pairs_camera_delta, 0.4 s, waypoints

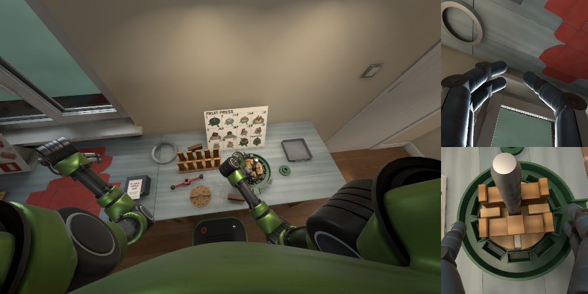R 170 110 868, 61 34 71, 11 85 -51, 125, tips 0 -71 145, 12 70 147, -12 70 147. L -600 67 691, -5 11 99, -92 38 -9, 20, tips 0 19 146, 12 -18 147, -12 -17 146. Base. Head -6 59. Camera 950, 0 -51 -86

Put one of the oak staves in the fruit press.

R: position x=+0 y=-15 z=-24 rotation rx=-0.1 ry=+0.7 rz=+1.2 grip=+1 thumb thumb_x=+0 thumb_y=+0 thumb_z=+0 index index_x=+0 index_y=+0 index_z=+0 middle middle_x=+0 middle_y=+1 middle_z=+0 | L: position x=+0 y=+16 z=-6 rotation rx=-6.6 ry=+1.6 rz=+5.5 thumb thumb_x=+0 thumb_y=+0 thumb_z=-1 index index_x=+0 index_y=+0 index_z=-1 middle middle_x=+0 middle_y=+0 middle_z=+0 | base forward=+0 left=+0 turn_left=+0.0
